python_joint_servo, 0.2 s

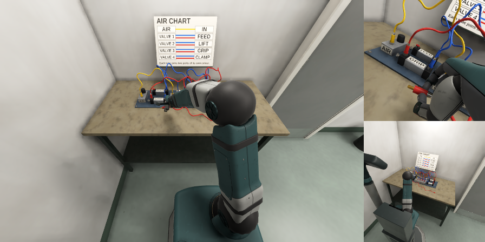R joints -24 24 107 2 27, 616 279 924, 10 34 -94, 99 5 12, 2, tips 18 34 106, 19 56 108, 6 46 62. Torso joints 524. Base. Head 0 49. Camera 18 173 1473, 66 0 -75, -1 -100 0
arm.servo_j([-0.418, 0.414, 1.866, 0.029, 0.466])
arm.gripper.move(0.002)
arm.move_thumb(0.018, 0.034, 0.106)
arm.move_index(0.019, 0.056, 0.108)
arm.move_middle(0.006, 0.046, 0.062)
torso.move(0.524)
base.move(0.000, 0.000, 0.000)
head.move(-0.007, 0.849)

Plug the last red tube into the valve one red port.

arm.servo_j([-0.385, 0.391, 1.870, -0.003, 0.128])
arm.gripper.move(0.000)
arm.move_thumb(0.019, 0.045, 0.100)
arm.move_index(0.021, 0.045, 0.101)
arm.move_middle(0.006, 0.046, 0.063)
head.move(-0.008, 0.849)
